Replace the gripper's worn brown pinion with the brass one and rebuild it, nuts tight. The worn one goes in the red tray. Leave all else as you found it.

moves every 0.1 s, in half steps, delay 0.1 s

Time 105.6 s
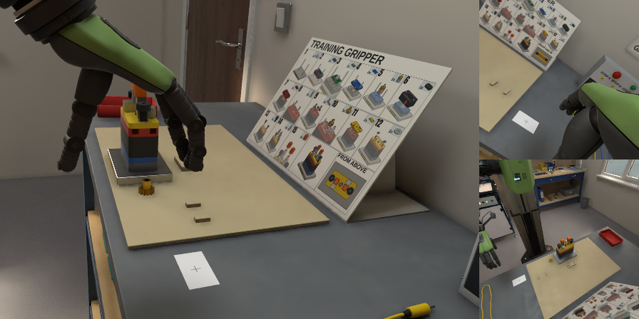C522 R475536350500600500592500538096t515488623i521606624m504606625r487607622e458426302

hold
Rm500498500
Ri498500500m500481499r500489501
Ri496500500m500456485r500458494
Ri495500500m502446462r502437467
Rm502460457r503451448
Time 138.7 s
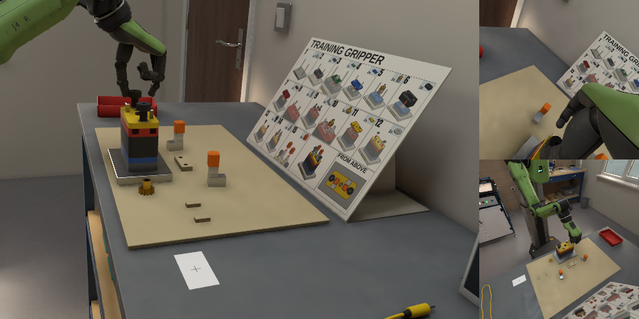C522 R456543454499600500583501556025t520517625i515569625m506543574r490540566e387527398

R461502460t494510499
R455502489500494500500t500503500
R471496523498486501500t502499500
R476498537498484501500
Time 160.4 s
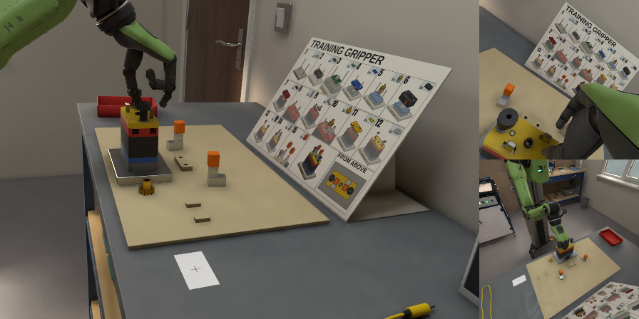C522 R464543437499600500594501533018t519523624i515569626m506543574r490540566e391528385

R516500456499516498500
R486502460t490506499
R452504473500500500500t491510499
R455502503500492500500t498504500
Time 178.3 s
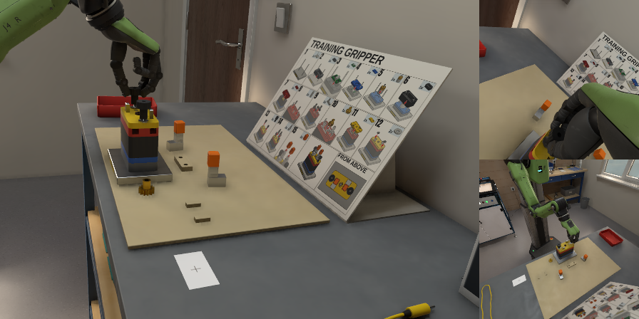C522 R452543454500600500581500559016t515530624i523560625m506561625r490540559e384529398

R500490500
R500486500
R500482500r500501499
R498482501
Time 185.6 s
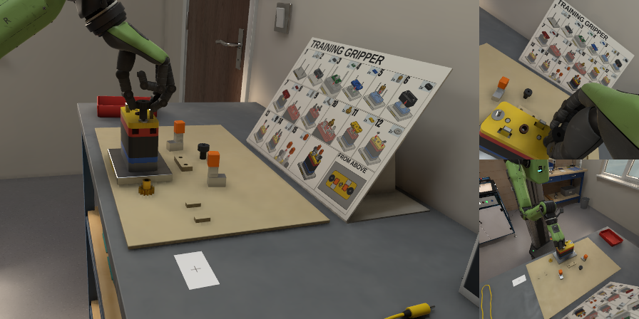C522 R461543432500600500595500531019t515528625i525561626m506563625r490540566e389530382

Ri499500499m500498500
R500498500t501511498i499493499m500498499
Rt502520494i498489497m500494497r500500497
R500496500t502522493i498488496m500492496
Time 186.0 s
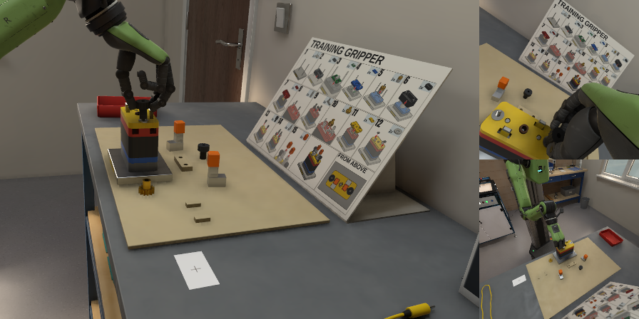C522 R461543432500600500595500531017t515529624i524560626m506562625r490540565e389530382

R498494501t502521493i498488496m499491496r500500497
R500494500r500500497
R500492500t502521493i497487496
R500488500m500491496r500500497
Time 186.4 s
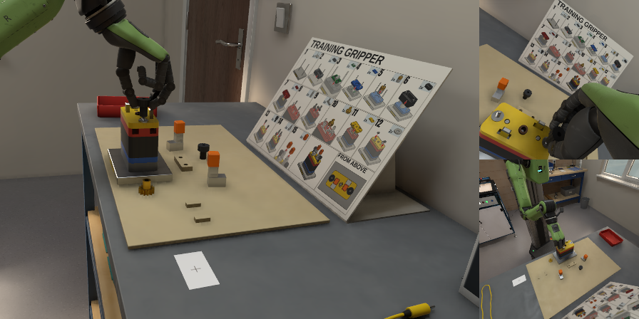C522 R461542432500600500595500531015t514531624i525560626m505561625r490540561e390530382

R500484500t503521493r500501497
R500480500i497487495
R500484500t504521493r500501498
hold
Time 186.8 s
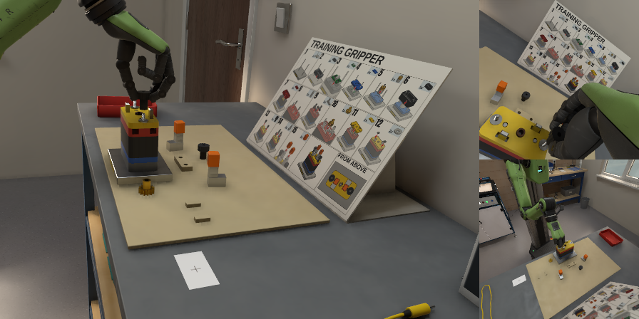C522 R461539432500600500595500531015t514530624i524559626m506561625r490541558e391529383

hold
R527502513r500501499
R557506529
R579518541500498500500t504523492i497486495r500501499
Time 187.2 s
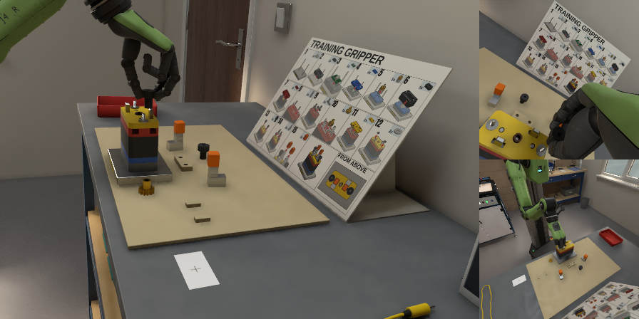C522 R467539435500600500595500531015t514530624i524559626m506561624r490542556e395526386

R589534544t505525490i497485494m500490495r500501499
R584556542500496500500t505527490i497484494m500488495
R574574536501496498500
R564586533501494498500i496484493
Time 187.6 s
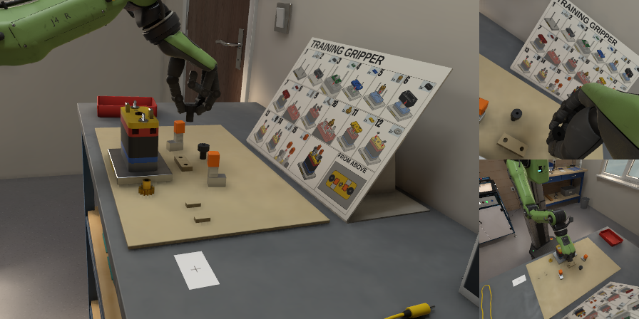C522 R484550444499600500594501533014t514531624i526559626m506561625r490543555e403518394

R556586527501494498500
R537582518
R517576507501498498500
R502558501501498498500
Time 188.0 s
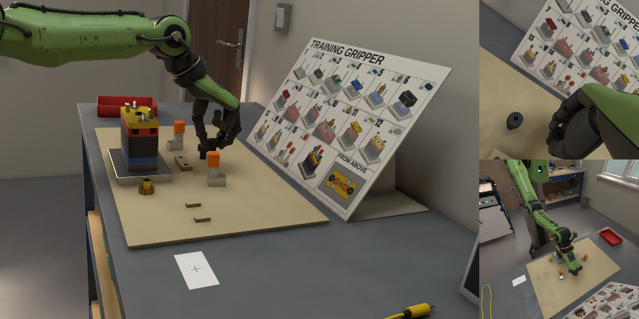C522 R493568448499600500593501536014t514531624i525558625m506561625r490543555e408511400

R500534500
R500516500
hold
Rt506527490
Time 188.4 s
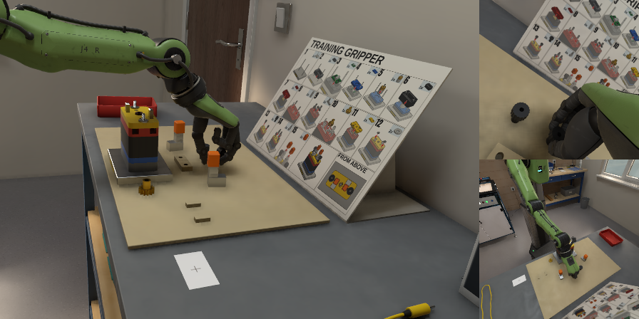C522 R493572448500600501593499537014t514531624i525558625m506561625r490543555e409510401

hold
hold
hold
R498502499
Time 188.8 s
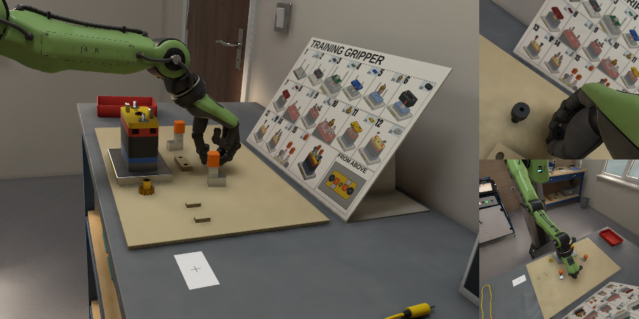C522 R493572448500600501593499537014t515531624i526559625m506561625r490543555e409510401

hold
hold
hold
Rt504522492i496487495m500491496
Rt502509498i498495499m500497499
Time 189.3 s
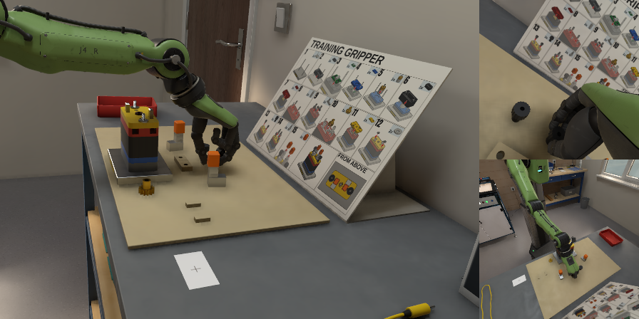C522 R493572448500600501593499537014t515531624i525559626m506561625r490543555e408511400

Rt500499500i500501500m500501500
Rt500498500i500502500m500502500
Rt500497500i500503500m500503500
Rt500496500i500503500m500504500
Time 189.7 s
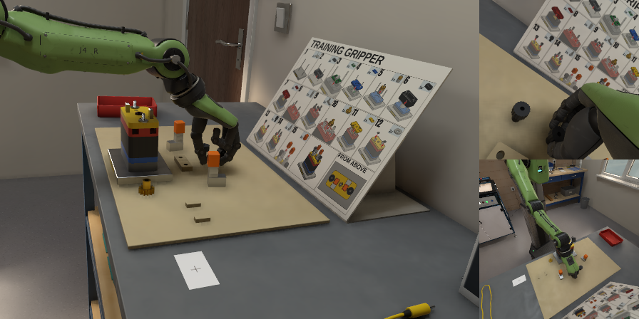C522 R493573448500600500593500537020t515528624i526562626m506563625r490543555e408511400

Rt500490500i500513499m500512500r500498504
Rt500483500i499520499m500518500r500497506
Rt500478500i499525499m500523500r500498508
Ri499517500
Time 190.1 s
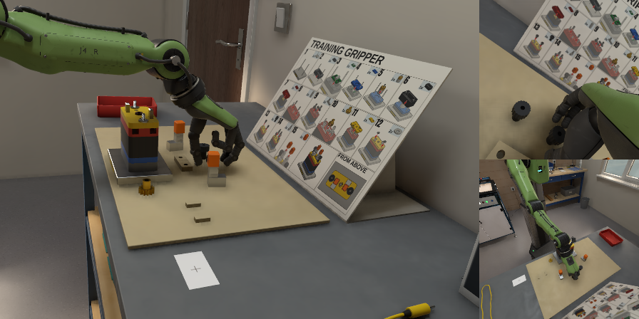C522 R493573448500600500593500537056t515511625i525583625m506583625r490540562e408511400

Ri499509500r500500504
hold
hold
Rr500500501
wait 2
R500498500
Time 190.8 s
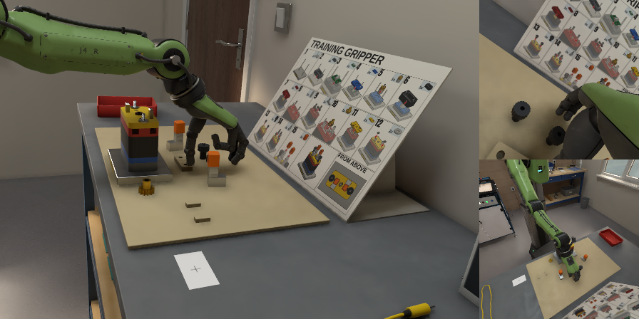C522 R493573448500600501593500537074t515502624i524591625m506591625r490540566e408511400

R496476501
R491450498501504502500
R474432495
R452424494502504501500
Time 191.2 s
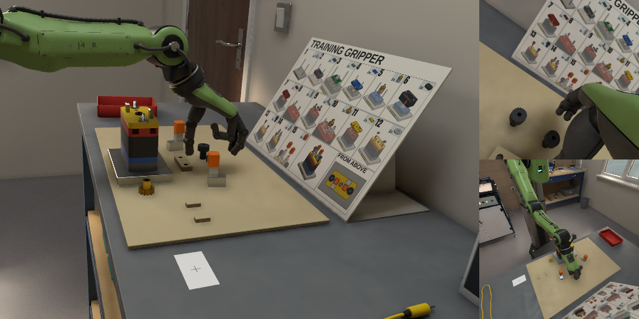C522 R490564447500600501594500535074t515502624i524591625m506591625r490540566e406514398

R437420492504504501500
R433418491
R424426492503500503500
R416440492503498503500
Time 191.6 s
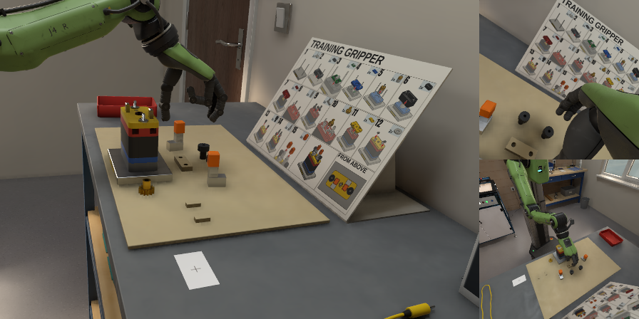C522 R476547445500600504594499533074t515502624i524591625m506591625r490540566e398523393

R407464490503494503500
R403488490501492504500
R429516492501494504500
R466544498
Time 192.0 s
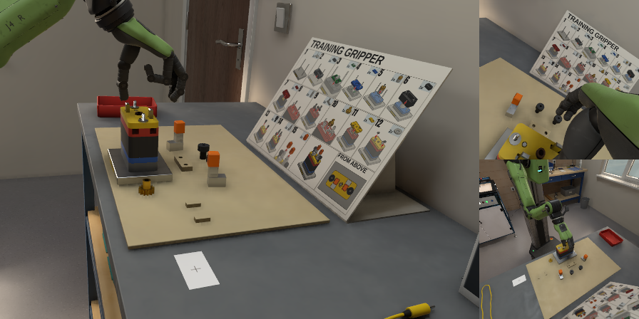C522 R458543443498600506593499537074t515502624i524591625m506591625r490540566e387530389

R492552502501500502500
R499544502
R499526502500500500500
R498510501
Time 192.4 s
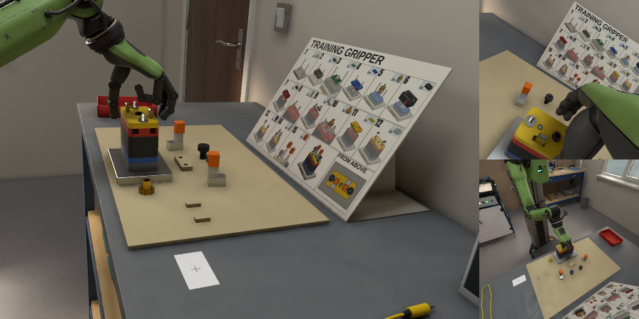C522 R457552443497600506593500537074t515502624i524591625m506591625r490540566e383532387

hold
R500500500500500500500
hold
hold
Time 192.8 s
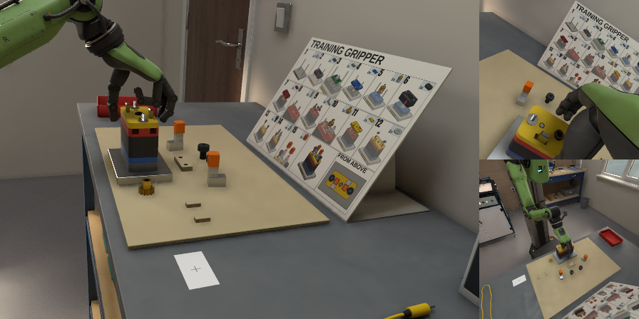C522 R457552443497600506593500538074t515502624i524591625m506591625r490540566e383532387

hold
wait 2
Rt500505500i500495500m500495500
hold
Rt500505500i500495500m500495500
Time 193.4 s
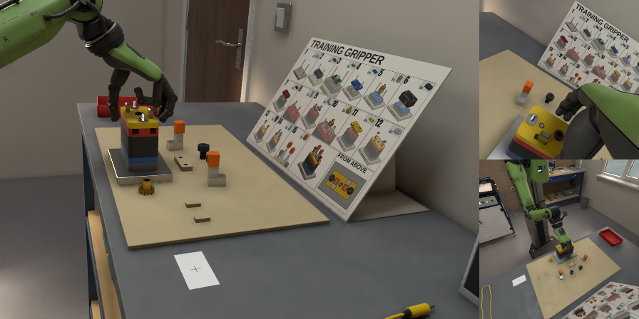C522 R457552443497600506593500538067t515506624i524588625m506587625r490540566e383532387

Rt500505500i500495500m500495500
Rt500505500i500495500m500495500
Rt500504500i500495500m500495500
Rt500504500i500495500m500495500
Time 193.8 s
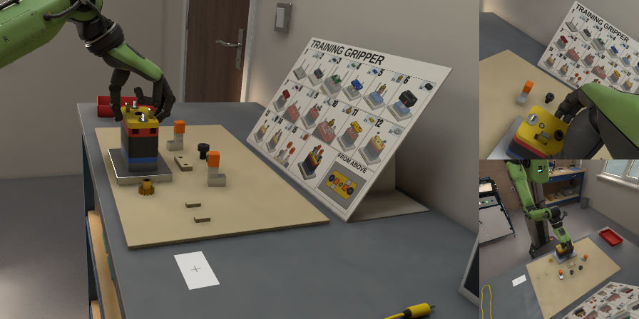C522 R457552443497600506593500538055t515511624i524582625m506581625r490540566e383532387

Rt500504500i500495500m500495500
Rt500504500i500495500m500495500
Ri500499500m500499500
Rt501513499i499494500m500495499r500500498
Rt502523496i499490498m500490497r500500497
R500498500t502526495i499487498m500488497r500500497
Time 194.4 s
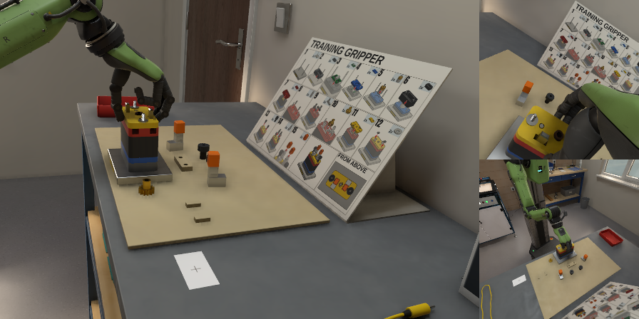C522 R457552443497600506593500538050t515514624i524578626m506579625r490540565e383532387

R501496502t502527494i499485497m500486496r500500497
R501494502m500486497r500500497
R500490500r500500497
R500484500r500500497
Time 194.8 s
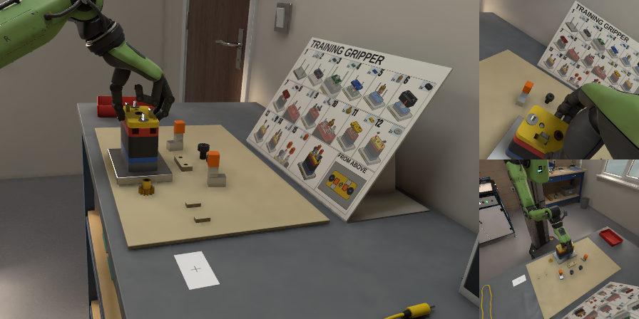C522 R457552443497600506593500538048t515515624i524578625m506578625r490540561e383532387

R500478500
R500474500r500501497
R500472500
R500472500
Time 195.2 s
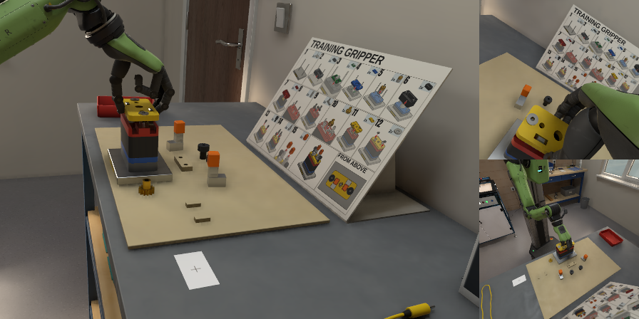C522 R457547443498600506593500537048t515515624i524578625m506578625r490541557e385531388

R500472500500502500500r500501499
R500478500
R500488500
hold
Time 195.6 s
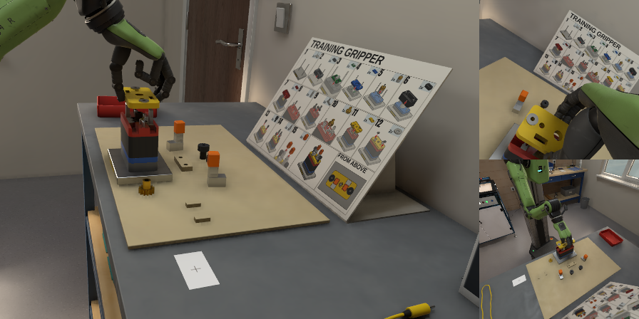C522 R457542443498600506593500537048t515515624i524578625m506578625r490542556e387530389

hold
R516498478500510500500
R535498456500522500500
R547500440500530500500
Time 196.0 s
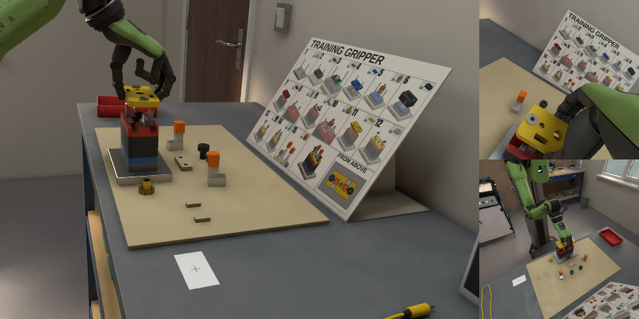C522 R459542440498600506595500532048t515515624i524578625m506578625r490542556e389529386

R553500434500532500500
R554502431500534500500
R554504431500534500500
R553516432499530498500
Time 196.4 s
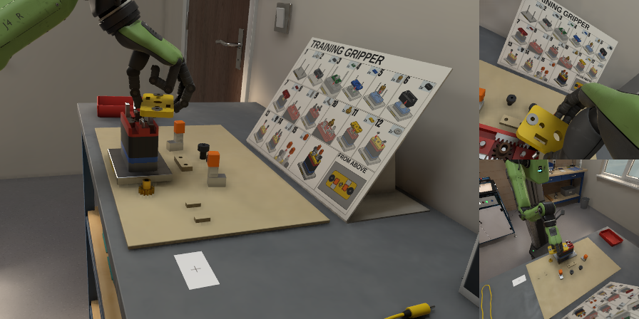C522 R471543426499600507600500508048t515515624i524578625m506578625r490542556e396526377

R549530435499526498500
R545546441500522500500
R540556446500518500500
R537562449500516500500
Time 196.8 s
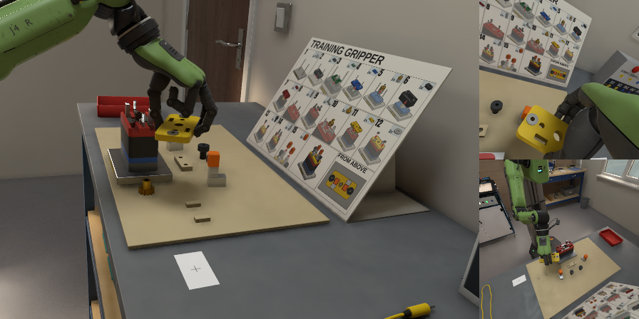C522 R481550414501600507599500489048t515515624i524578625m506578625r490542556e399524370

R536562452500514500500
R531562457
R524562468499504498500
R513560479499500498500
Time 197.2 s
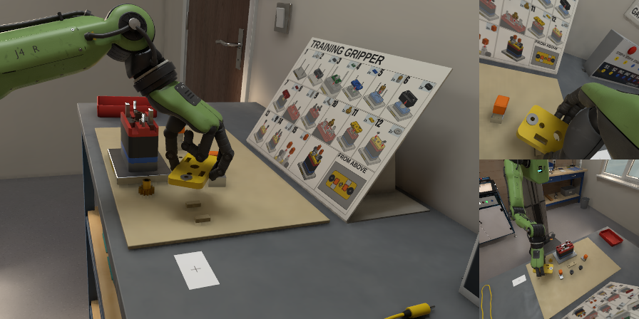C522 R488564404501600507598500481048t515515624i524578625m506578625r490542556e400523367

R503554491500496500500
R499538498500494500500
R500522500
hold
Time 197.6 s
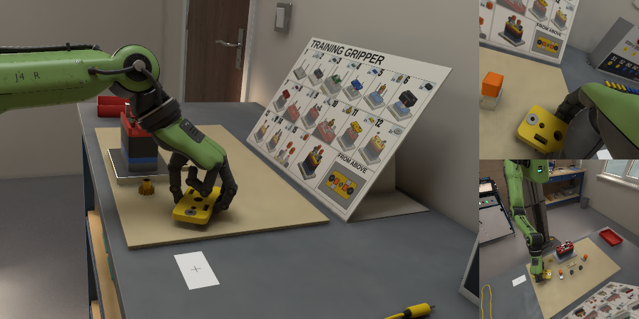C522 R490575403501600506599500484048t515515624i524578625m506578625r490542556e399524368

R498502501
R498500501
hold
Rt502520497i499490499m499490498r500501500
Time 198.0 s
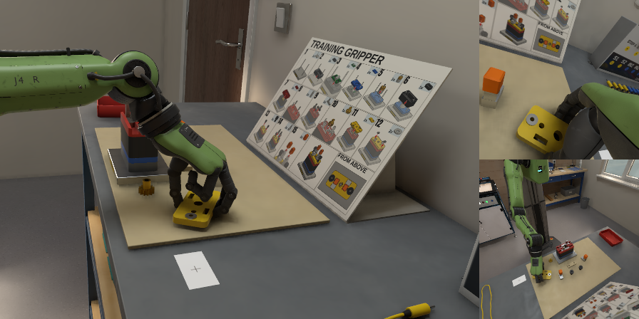C522 R490575403501600507599500484048t515514624i524578625m506578625r490542556e399524368

Rt500507499i500497499m500496499
Rt500499500i500501500m500501500r500499500
Rt500498500i500502500m500502500r500499500
Rt500497500i500503500m500503500
Rt500497500i500504500m500504500
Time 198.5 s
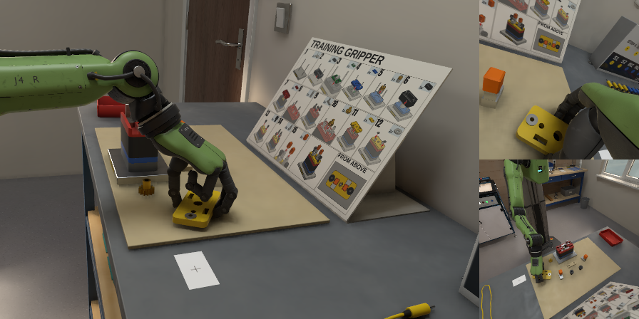C522 R490575403501600507599500484054t515511624i524580625m506580625r490542556e399524368

Rt500490500i500511500m500511500r500499504
Rr500499505
R500500500t500494500r500499505
Rr500499506
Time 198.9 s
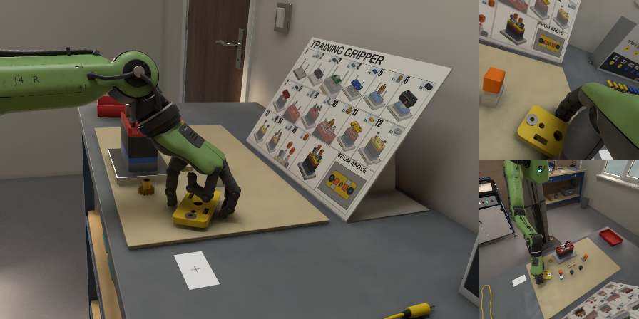C522 R490575403501600507599500484073t515502624i524591625m506591625r490541561e399524368

hold
hold
R500496500r500500501
R500476500498500501500
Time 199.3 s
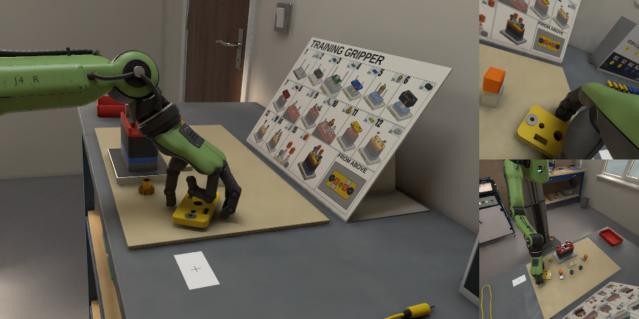C522 R490575403501600507599500484074t515502624i524591625m506591625r490540565e399524368

R497452503496498499500
R487442519494492500500
R476446530494486502500
R468450541494482502500
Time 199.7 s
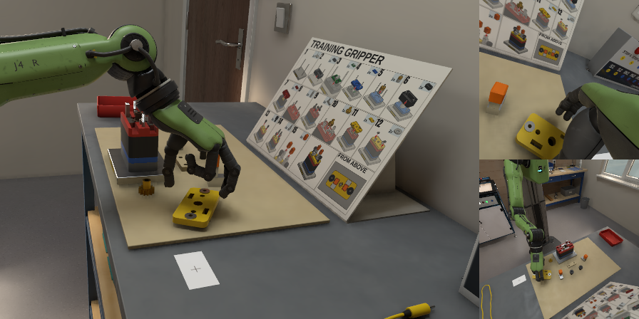C522 R487564406501600503599500489074t515502624i524591625m506591625r490540566e399524368

R466454546494480502500
R464456548494478502500
R464454548494476500500
R463456549494474500500
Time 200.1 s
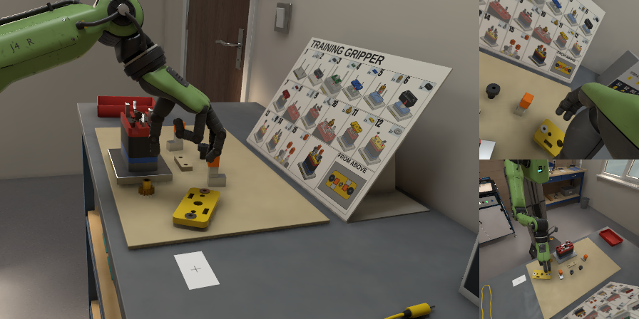C522 R479554415500600499600500505074t515502624i524591625m506591625r490540566e397526372

R463456549494474500500
R463458551494472500500
R461464551494470500500
R458472554496468499500
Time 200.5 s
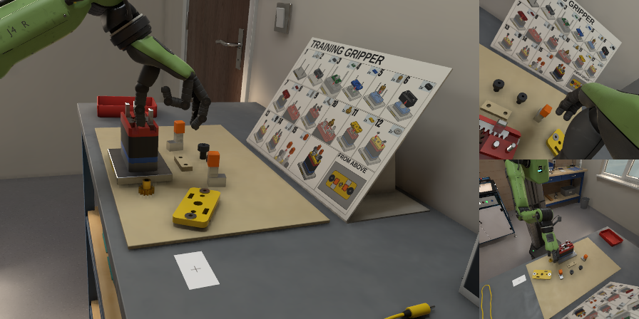C522 R471545425502600494597500526074t515502624i524591625m506591625r490540566e395527378

R455478558495466497500
R453488558495464497500
R455494558495464497500
R456498555496466499500
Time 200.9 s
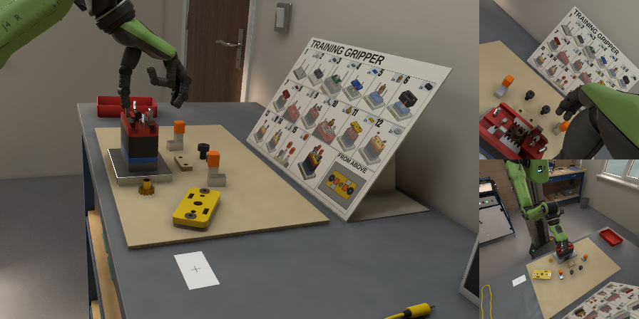C522 R462542437506599491586500550074t515502624i524591625m506591625r490540566e390529387

R463498549496470499500
R478498530498482499500
hold
hold
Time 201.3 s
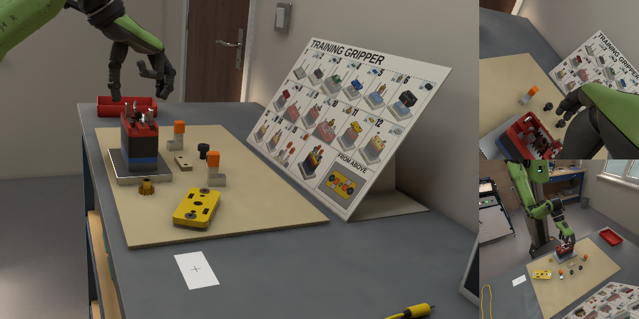C522 R457542443508599490578500562074t515502624i524591625m506591625r490540566e386530391

hold
Ri499501500m500499500
Rt500497500i497505500m499487497
Rt500492500i494510500m499465482
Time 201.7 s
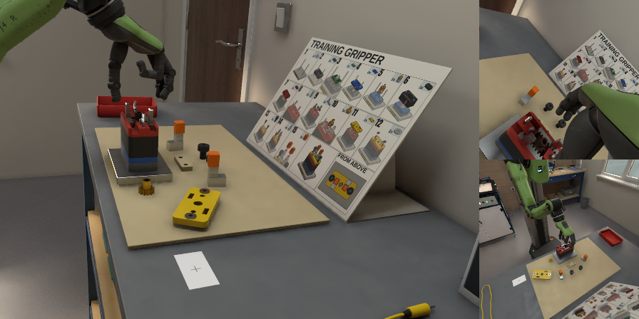C522 R457542443508599490578500562074t515501624i523593625m506587625r490540566e386530391

Rt500488499i493512499m499459463
Rt500490498i494508498m501470455
Ri497504499m500488474
Rm501497491
